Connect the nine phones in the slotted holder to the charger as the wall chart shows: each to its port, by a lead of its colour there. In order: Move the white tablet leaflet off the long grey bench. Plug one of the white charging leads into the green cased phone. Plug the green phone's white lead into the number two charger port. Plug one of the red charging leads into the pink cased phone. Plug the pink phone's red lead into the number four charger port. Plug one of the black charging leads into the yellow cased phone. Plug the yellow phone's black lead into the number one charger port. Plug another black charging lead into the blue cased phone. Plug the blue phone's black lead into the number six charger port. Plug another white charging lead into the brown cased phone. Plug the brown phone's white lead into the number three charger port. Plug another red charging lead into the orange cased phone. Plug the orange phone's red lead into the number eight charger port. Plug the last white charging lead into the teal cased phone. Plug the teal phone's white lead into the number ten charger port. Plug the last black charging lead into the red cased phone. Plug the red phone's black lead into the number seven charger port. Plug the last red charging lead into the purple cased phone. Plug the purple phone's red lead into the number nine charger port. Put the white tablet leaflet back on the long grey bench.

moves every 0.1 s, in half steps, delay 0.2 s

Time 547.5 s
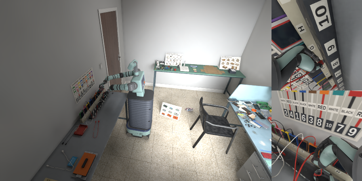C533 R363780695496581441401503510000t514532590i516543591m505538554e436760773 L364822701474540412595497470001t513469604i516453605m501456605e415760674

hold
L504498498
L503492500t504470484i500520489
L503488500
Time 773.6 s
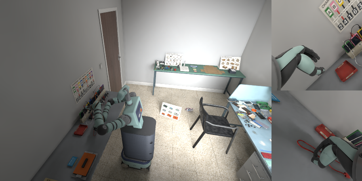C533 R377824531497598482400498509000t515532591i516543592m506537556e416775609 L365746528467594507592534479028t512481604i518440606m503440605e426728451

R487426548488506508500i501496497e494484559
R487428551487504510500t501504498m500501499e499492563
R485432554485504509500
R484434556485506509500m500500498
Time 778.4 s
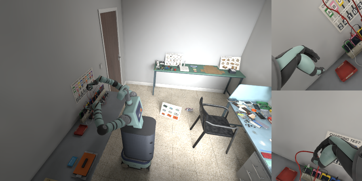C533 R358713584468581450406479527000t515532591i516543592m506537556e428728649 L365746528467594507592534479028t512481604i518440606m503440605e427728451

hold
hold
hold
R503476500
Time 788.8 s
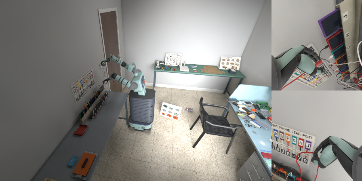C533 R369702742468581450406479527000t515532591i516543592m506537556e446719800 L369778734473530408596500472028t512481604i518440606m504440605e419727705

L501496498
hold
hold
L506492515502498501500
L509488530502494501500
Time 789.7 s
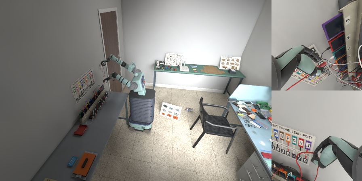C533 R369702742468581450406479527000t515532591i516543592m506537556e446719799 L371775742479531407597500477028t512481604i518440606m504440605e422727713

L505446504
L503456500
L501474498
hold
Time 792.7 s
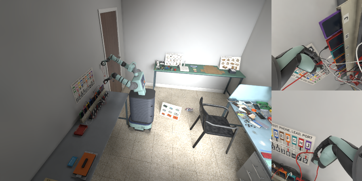C533 R369702742468581450406479527000t515532591i516543592m506537556e446719800 L370778737479531407598500478007t513472604i517452605m504452605e420728710

Lt500496498i500503498m500501499
Lt501488496i499507497m500502498
Lt502481492i499511494m500504496
Lm500505497
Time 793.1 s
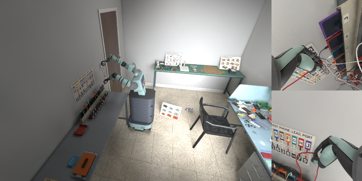C533 R369702742468581450406479527000t515532591i516543592m506537556e446719800 L370778737479531407598500478003t513471605i518455606m503455605e420728710

Lt502482493i499512495m501506498
Lm501506498
hold
Li501513494
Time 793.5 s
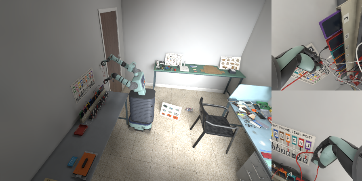C533 R369702742468581450406479527000t515532591i516543592m506537556e446719800 L370778737479531407598500478001t513469604i516455605m504455605e420728710

hold
hold
Li497510496 B500496503
B499484510
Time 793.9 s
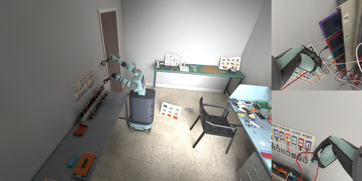C533 R369702742468581450406479527000t515532591i516543592m506537556e446719800 L370778737479531407598500478001t513469604i521457605m504454605e420728710

B499473518
B499472519
Lt503482493i497511495 B500481513
hold
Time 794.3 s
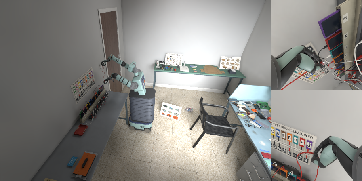C533 R371702743470581449405479523000t515532591i516543592m506537556e446719806 L372778738483531406598500482001t513469604i519456605m504454605e424728714

hold
hold
hold
hold
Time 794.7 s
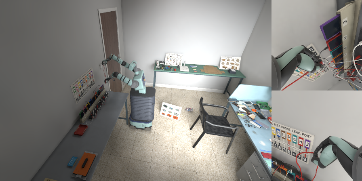C533 R372703744471581449405479522000t515532591i516543592m506537556e445719806 L372779739484531406599500484001t513469604i516455605m504455605e424728715

hold
hold
hold
hold
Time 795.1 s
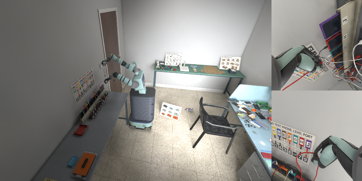C533 R372702745471580448405479522000t515532591i516543592m506537556e445719807 L372778740484531406599500484001t513469604i516455605m504455605e425728715

hold
hold
hold
R506514489498500499500 L494500508
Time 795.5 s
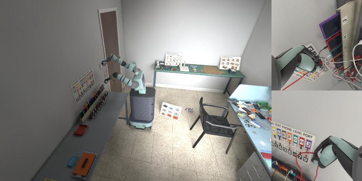C533 R372702744471581449405479522000t515532591i516543592m506537556e445719807 L372778739484531406599500484001t513469604i516455605m504455605e425728715

R506534474498498496500 L482502513
R504554457498496493500 L468506521
R506572444497496490500 L459508529503500500500
R508584435499496489500 L453510534
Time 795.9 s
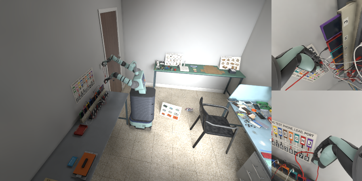C533 R372708740473581447404481521000t515532591i516543592m506537556e443722806 L369779742485531406599500484001t513469604i516455605m504455605e423733718

R511588432496496489500 L451512535
R510584436496496489500 L455512534502502501500
R509576443497496490500 L461512530t501482492i501513494
R508560458498496493500 L473518522
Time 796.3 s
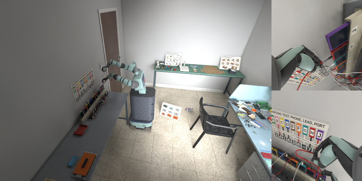C533 R373727726481581445402490519000t515532591i516543592m506537556e439731801 L358782750486532406599499485001t513469604i516455605m504455605e423746727

R506546474498498496500 L484524513
R504534488 L493530505t501482493i497510496
R504524498 L502530501
R503512500 L504518498
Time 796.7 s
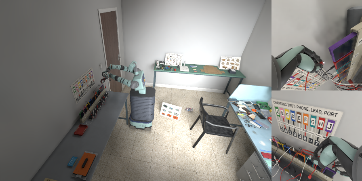C533 R374741718486581443402495517000t515532591i516543592m506537556e437737798 L352787754486533407599500485001t513470604i520457605m504454605e426756734

L504504498
Lt502482493i499512494m500507496
hold
hold
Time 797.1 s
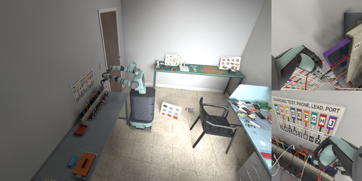C533 R374743718486581443402495517000t515532591i516543592m506537556e437738799 L352791754485532407599500484001t513469604i518455606m504454605e426758734

hold
hold
L507496498
L508496496
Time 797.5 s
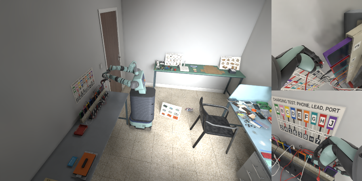C533 R374743718486581443402495517000t515532591i516543592m506537556e437738799 L352791754485532407599500484001t513469604i518456605m504455605e426758734

hold
hold
hold
hold
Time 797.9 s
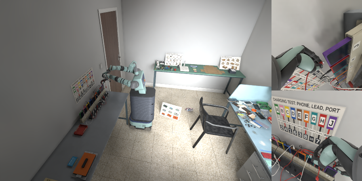C533 R374743718486581443402495517000t515532591i516543592m506537556e437738799 L352791754485532407599500484001t513469604i518456605m504455605e425757734

hold
hold
hold
hold
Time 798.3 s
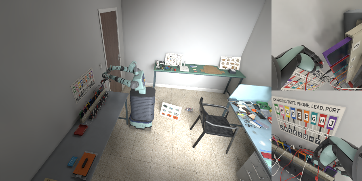C533 R374743718486581443402495517000t515532591i516543592m506537556e437738799 L352791754485532407599500484001t513469604i518456605m504455605e425757734

hold
Lt503482493i499511495m500506497
hold
L504498498t504478490i499514494m500507496
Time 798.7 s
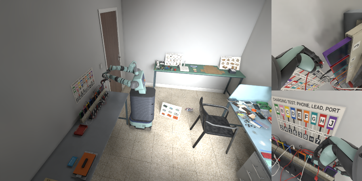C533 R374743718486581443402495517000t515532591i516543592m506537556e437738799 L352791754485532407599500484001t513469604i518456605m504455605e425757734

L504500495501494506500t505471484i498519490m500510494
L505504494501490508500t505470484i499521489
L505506497501492506500i501523488m501509496
L507504498500498503500t502471484m502508496
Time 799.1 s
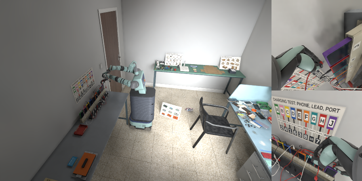C533 R374743717486581443402495517000t515532591i516543592m506537556e437738799 L352791754486533406599502486000t514468604i515455605m503456604e426758735

L508504496502500504500
R503498500 L507508495502500507500
L505510497502500507500
L504512498502502504500
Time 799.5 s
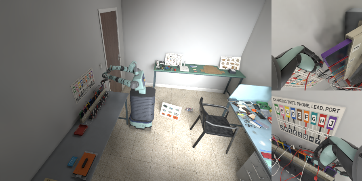C533 R375743718486581443402495517000t515532591i516543592m506537556e437738799 L352793754488533406599507489000t514468604i518455606m503456605e427761736

hold
L502510497501500498500
R500498500
hold
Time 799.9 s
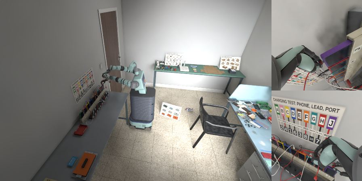C533 R375743718486581443402495517000t515532591i516543592m506537556e437738799 L352793754486533407599510489000t513468603i518455606m503455605e427762736

Lt505472485m501511494
L505504497
L504496498
L504492498
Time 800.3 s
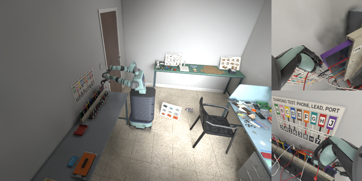C533 R375743718486581443402495517000t515532591i516543592m506537556e437739799 L352793754486532406599510489000t512467603i518455606m504455605e427761736

L504490498
L505488497
L507490498
hold
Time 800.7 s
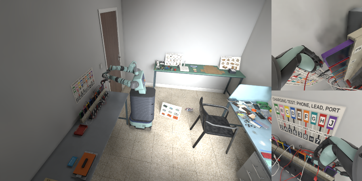C533 R374743718486581443402495517000t515532591i516543592m506537556e437738799 L352792754487533407599509489000t514468604i518455606m505455605e426760736

hold
L505498497498502499500
L507496495497518490500
L509494495498532483500
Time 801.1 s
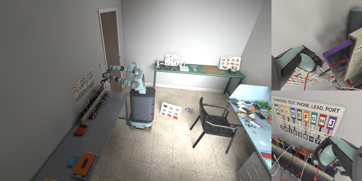C533 R374743718486581443402495517000t515532591i516543592m506537556e437738799 L352791754486533407599509489000t514468604i518455606m505455605e426759735

L509496495499524489500
hold
L503496500
hold
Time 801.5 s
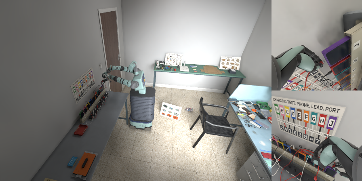C533 R374743717486581443402495517000t515532591i516543592m506537556e437738799 L353791753474533409596501472000t514468604i518455606m505455605e422751726

hold
hold
L505498497
L507502498500500503500
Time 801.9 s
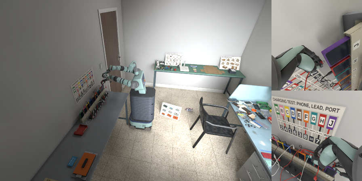C533 R374743718486581443402495517000t515532591i516543592m506537556e437738799 L352791753474533409596501473000t514468604i518455606m505455605e422751726

L506504499
L503506500e503508505
L503506500502500504500e503506505
L504506498502500507500e502506504
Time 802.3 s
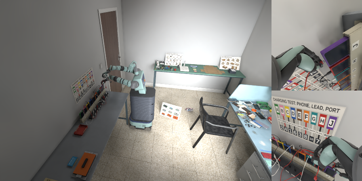C533 R374743718486581443402495517000t515532591i516543592m506537556e437738799 L353792753473533409596502473000t514468604i518455606m505455605e422752726

L504508498501500506500
L502508497501500506500
L502508497
hold
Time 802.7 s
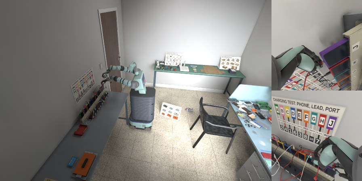C533 R375743718486581443402494517000t515532591i516543592m506537556e437738799 L353793753472532410596507473000t513468603i518455606m505455605e422752726

hold
hold
L502508497
L501512496
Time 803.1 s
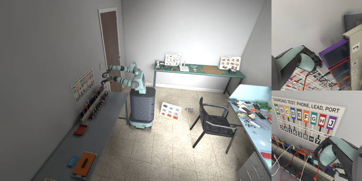C533 R375743718486581443402495517000t515532591i516543592m506537556e437739799 L353793753471532410596508473000t513468603i518455606m505455605e422752726

L501514496
L502516494
L504512495
hold
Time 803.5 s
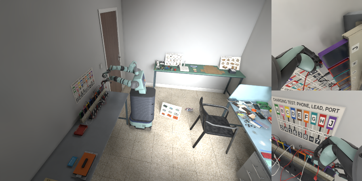C533 R375743718486581443402495517000t515532591i516543592m506537556e437739799 L353794753471532410596508473000t512468603i518455606m504454605e422753726

hold
hold
L504502495t503485494i499512495m500506497
L504496495t501500500i500501500m500501500
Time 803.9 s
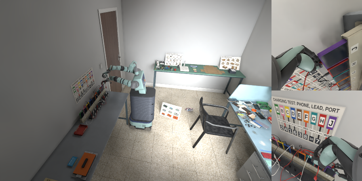C533 R375743718486581443402495517000t515532591i516543592m506537556e437739799 L353795753471532410596509473000t512468603i518455606m504454605e422753726

L504496495t500501500i500499500m500499500
L506496499t499501500i500499500m500498500
L508490512t499501499i500498499
L513482523t500502500i500498500m500498500
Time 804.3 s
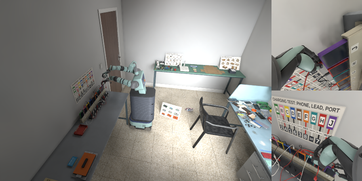C533 R374743718486581443402495517000t515532591i516543592m506537556e437738799 L353794753472532410596508473004t512470604i518453606m505453606e422752726

L522472520501500498500t500509500i500490499m500492500
L534464509504498495500t500511501i500488500m500489500
L551456487507494491500t500508501m499491500
L565448467507492488500
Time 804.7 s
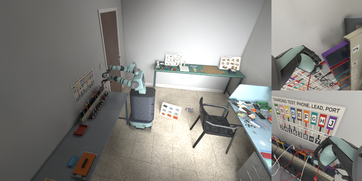C533 R374743718486581443402495517000t515532591i516543592m506537556e437738799 L356790757472533410596507473015t512475604i518447605m505447606e423749727

L570450444509492489500t501501500e501418437
L570458425512494492500
L561466420512494494500
L548474426509496495500
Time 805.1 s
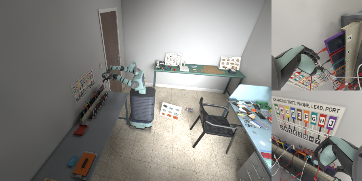C533 R374743718486581443402495517000t515532591i516543592m506537556e437738799 L370781748478541412597502476027t512481604i518440606m504440606e423730713

L534482445508496496500
L524490463505496497500
L514494483
hold
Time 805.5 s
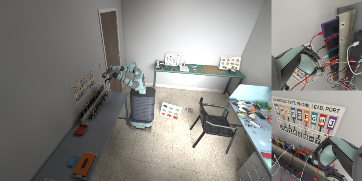C533 R374743717486581443402495517000t515532591i516543592m506537556e437738799 L379777734480548415597501477027t513481604i518440606m504440606e425721700

hold
hold
L503498500
hold
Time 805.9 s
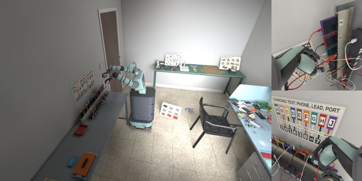C533 R374743718486581443402495517000t515532591i516543592m506537556e437738799 L380776732481548415598500478027t513481604i518440606m504440606e426720700

L502498501
L500498503
hold
hold
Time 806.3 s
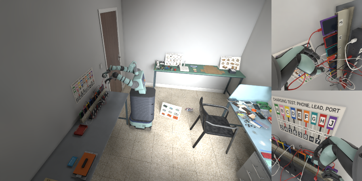C533 R374743718486581443402495517000t515532591i516543592m506537556e437738799 L379776732481548415598500479027t513480604i518440606m504440606e425721700

hold
L497506498502486501500
L489516494502472501500
L482526493500462500500
L479530491500456500500
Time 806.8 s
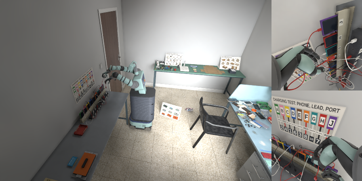C533 R374743717486581443402495517000t515532591i516543592m506537556e437738799 L379778732488549414599500486027t513481604i518440606m504440606e425722704

L479530491500452500500
L482530488500454500500
L482528484499468502500
L482526478499482502500
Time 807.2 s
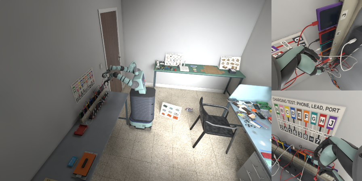C533 R374743718486581443402495517000t515532591i516543592m506537556e437738799 L375785730518549415598500521027t513481604i518440606m504440606e424730716

L484522475500492500500
L486516476
L493508487
L501500496
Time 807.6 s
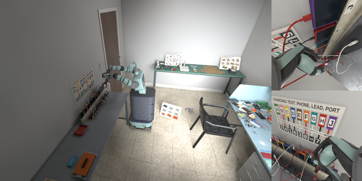C533 R374743718486581443402495517000t515532591i516543592m506537556e437738799 L371791725530548418594500534027t513481604i518440606m504440606e422736716

hold
hold
hold
hold
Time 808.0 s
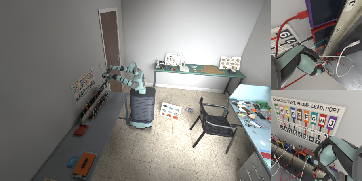C533 R374743718486581443402495517000t515532591i516543592m506537556e437738799 L370792724529548417594500533027t513481604i518440606m504440606e421736716

L509490507t500499500i500502500m500501500
L517486514t500493499i500506499m500503499e502500507
L518486516t500498500i500503500m500503500e502502507
L514488514t500495499i500504499m500503499
L509490507t501488497i500508498m500505499
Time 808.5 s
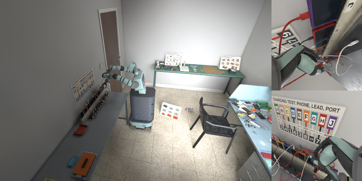C533 R374743718486581443402495517000t515532591i516543592m506537556e437738799 L372791726529548417594500533022t513477604i518444605m504442605e422735717

Lt500499500i500502500m500501500
Lt500504502i500497501m500499501
Lt499504502i500498501m500501501
Lt500498501i500503500m500505500
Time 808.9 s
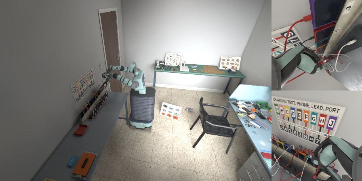C533 R374743718486581443402495517000t515532591i516543592m506537556e437738799 L373790727529548417594500533012t513472603i518448604m504445605e423734717

Lt500495500i500504500
Lt500494500i500504500m500505500
Lt500495500i500504500m500505500
Lt500495500i500504500m500505500
